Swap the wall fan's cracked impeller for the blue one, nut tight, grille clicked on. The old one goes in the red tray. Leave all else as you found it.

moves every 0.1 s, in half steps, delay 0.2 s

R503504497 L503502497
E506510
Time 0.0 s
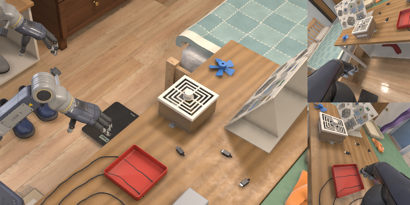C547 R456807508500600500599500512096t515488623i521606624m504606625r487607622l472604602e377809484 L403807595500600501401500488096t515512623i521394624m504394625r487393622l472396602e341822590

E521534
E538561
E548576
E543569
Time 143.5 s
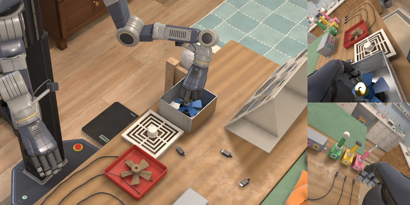C547 R433790463500600500561500421062t514508625i521585625m504586625r488586622l472588609e401806515 L540844579500600500532500595039t515480625i523426626m506426626r490460563l479461557e481804621

L498502499502394499500r500500502
L497502497502394499500
L497502497502402499500
L496502495502412499500
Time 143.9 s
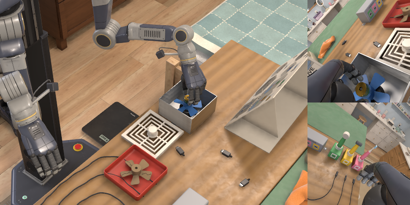C547 R433790463500600500561500421062t514508625i521585625m504586625r488586622l472588609e401806515 L540844579500600500452500588039t515480625i523427626m506426626r490460566l479461559e459809623

L496504495502416499500
L494506495502416499500
L496504495500414500500
L496504495501410502500
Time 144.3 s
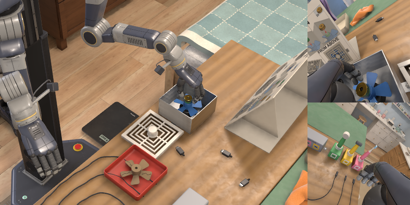C547 R433790463500600500561500421062t514508625i521585625m504586625r488586622l472588609e402806515 L540844579500600500407500538039t515480625i523427626m506426626r490460566l479461559e448810625

L496502495502408501500
L496502495502402501500
L498502494501396502500
L499502496501394502500e587482447
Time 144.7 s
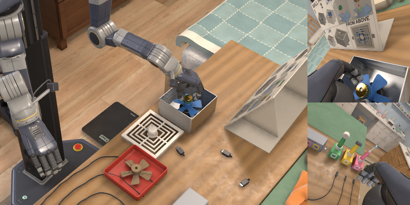C547 R433790463500600500562500421062t514508625i521585625m504586625r488586622l472588609e402806515 L540844579501600500405500470039t515480625i523427626m506426626r490460566l479461559e455810623

L497502497501394502500
L495500497501410502500
L494500495501436504500
L495500497501452504500
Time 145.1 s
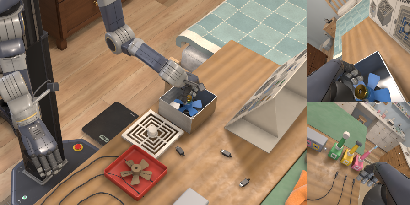C547 R433790463500600500562500421062t514508625i521585625m504586625r488586622l472588609e402806515 L540844579502600499454500411039t515480625i523427626m506426626r490460566l479461559e472806611

L498500499501456502500
L499500498500454500500e518484468
L499500498500452500500e501480448
L497502497500450500500e499476440
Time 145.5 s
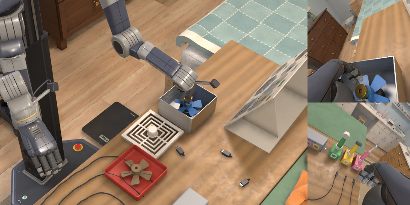C547 R433790463500600500562500421062t514508625i521585625m504586625r488586622l472588609e401806515 L540844579501600500491500400039t515480625i523427626m506426626r490460566l479461559e478802603

L497502497500450500500e508470443
L498502499500448500500e521464450
L496502501500428500500e538450451
L496502499500410500500e558440458
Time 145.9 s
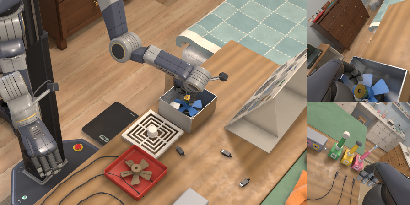C547 R433790463500600500561500421062t514508625i521585625m504586625r488586622l472588609e401806515 L540844579501600500529500404039t515480625i523427626m506426626r490460566l479461559e477796589

L496500495500434500500
L497500497500474500500
hold
hold
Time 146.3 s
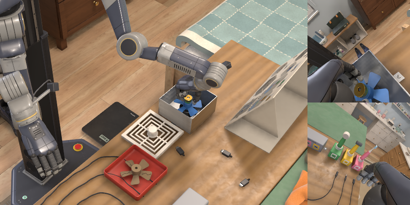C547 R433790463500600500562500421062t514508625i521585625m504586625r488586622l472588609e401806515 L540844578500600501572500431039t515480625i523427626m506426626r490460566l479461559e483786578

L496500499500500500500
Lt500497500i500503500m500503500
Lt500494500i500506500m500505500
Li500506500m500505500
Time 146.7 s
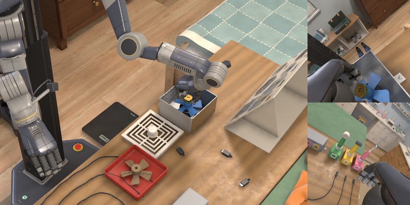C547 R433790463500600500561500421062t514508625i521585625m504586625r488586622l472588609e401806515 L540844579500600500573500431039t515480625i523427626m506426626r490460566l479461559e484786578

L496500501500502500500t499495500i500506500m500506500
Lt499495500i500506500m500506500
L496500499t499500500i500506500m500506500
L498500499500502500500t500496499i500503499m500502499
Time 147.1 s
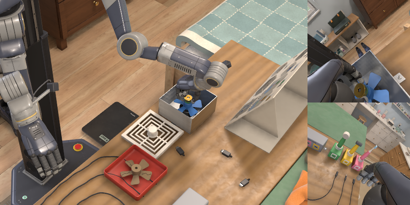C547 R433790463500600500562500421062t514508625i521585625m504586625r488586622l472588609e401806515 L540844579500600500572500431026t515475625i524434626m506433626r490460566l479461559e484786578

Lt501486496i499506498m500505497r500500498l500499499
L497502497499502498500t502477493i498509496m499509495r500500497l501500497
L497500497499522498500t502474491i498512496m499512495r500500497l501499497
L496500499500548500500t501481494i499509497m499510496r500500497
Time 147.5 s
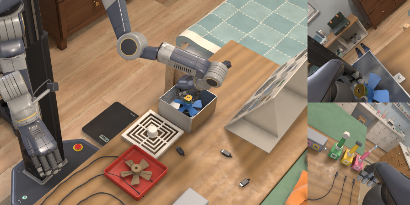C547 R433790463500600500562500421062t514508625i521585625m504586625r488586622l472588609e401806515 L540844579500600500571500430023t515473624i524436626m507434625r490460565l479461559e484786579

L496500499500574500500t501483495m500509497r500500497l501500498
L496500499500596500500t501482495r500500497l500500498e451548537
L496500499502606499500t500480494i498510497m500510497r500500497l500500498
L496500501502606499500t500478493i498511497m500510496r500499497l500500498
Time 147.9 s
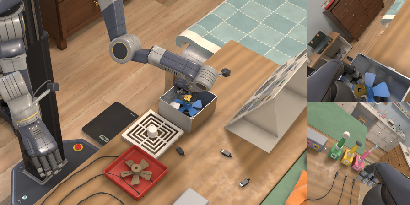C547 R433790463500600500562500421062t514508625i521585625m504586625r488586622l472588609e401806515 L540845579500600499535499406022t516472624i524436625m506435625r490460561l479461555e477791581

L498500501500606500500t500476492m500511496l500499498
L498500501500606500500r500499498l500499498
L496500501502608499500i498511496m500510496
L496500501500608500500r500499499l500499499
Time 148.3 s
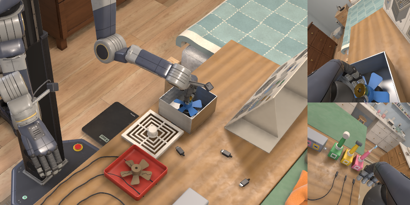C547 R433790463500600500561500421062t514508625i521585625m504586625r488586622l472588609e401806515 L540844578500600500456500410022t517473624i524437625m506436625r490459558l479460552e463803594

L498500501500606500500
L498500501499606498500
L496500501499598498500t499476492r499499499
L496500501498590499500
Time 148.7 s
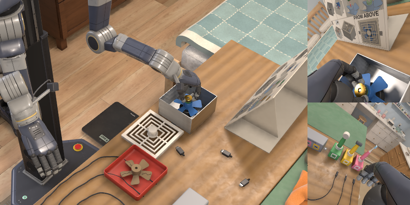C547 R433790463500600500562500421062t514508625i521585625m504586625r488586622l472588609e401806515 L540845578499600501404499471021t517472624i524437625m506436625r490458557l478459551e454809615

L499500502498586501500
L499500502500582500500
L499500502499580498500
L501500502498584499500t498477492i498513496
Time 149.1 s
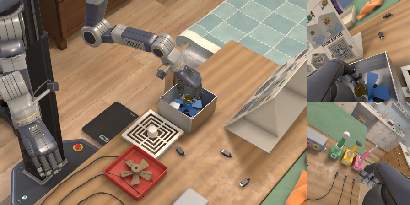C547 R433790463500600500562500421062t514508625i521585625m504586625r488586622l472588609e401806515 L539845578499600501408499539021t517472624i524436625m506435625r490458556l478459551e448809625

L501500502498586501500
L501500502498590501500
L500500500498598501500
L500500500501604502500
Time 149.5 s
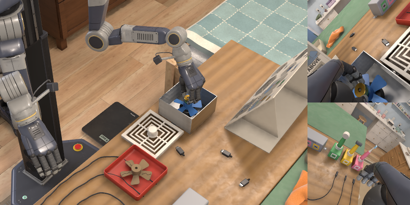C547 R433790463500600500561500421062t514508625i521585625m504586625r488586622l472588609e401806515 L539845578500600501451499587021t516472624i524436625m506435625r490458556l478459551e452809619

L500500500501608502500
L500498500499608502500e621458465
L498498501499608502500
L496498501501598502500t495477492
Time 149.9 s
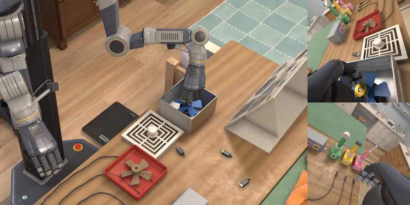C547 R433790463500600500562500421062t514508625i521585625m504586625r488586622l472588609e401806515 L540845578501600501528499596021t517472624i524435625m506436625r490458556l478459551e471806608

L497498503501572502500
L495498504500552500500t491477492i498515495m501507497
L495498504500546500500
L494498502500544500500e553474530
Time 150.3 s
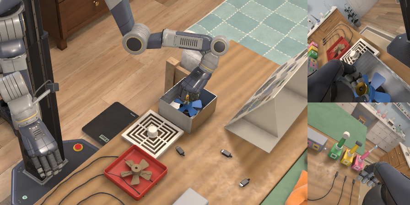C547 R433790463500600500561500421062t514508625i521585625m504586625r488586622l472588609e402806515 L540844578500600500579500561021t516471624i524433626m505438625r490458556l478459551e487799604

L494500502502536499500e550478544
hold
hold
Lt502479493i497516495
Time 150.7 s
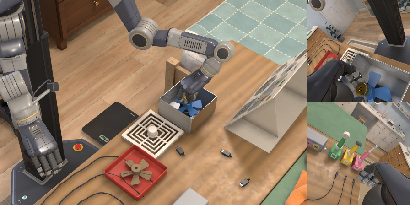C547 R433790463500600500561500421062t514508625i521585625m504586625r488586622l472588609e401806515 L540844578501600500593500536020t511470624i524434626m506437625r490458556l478459551e493795607

hold
L495500504500508500500
L495500504500522500500t504479493e536480525
L495500504502534499500e548474536
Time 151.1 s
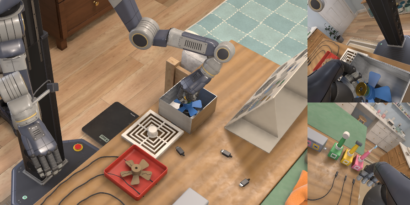C547 R433790463500600500561500421062t514508625i521585625m504586625r488586622l472588609e401806515 L540844578500600500594500535020t511470624i523434626m506437625r490458556l478459551e493795607

L495500506502546501500e554466534
L496500507502544501500e547466526
hold
L497500511500506500500
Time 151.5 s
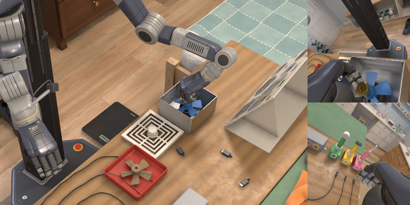C547 R433790463500600500561500421062t514508625i521585625m504586625r488586622l472588609e401806515 L540844577500600500600500507021t516472624i523433626m506439624r490458556l478459551e499792611

Li499518494m500505498
hold
L498500507t503488497i499510497m500503499
L497500505502500499500t501499500i499500500m500501500
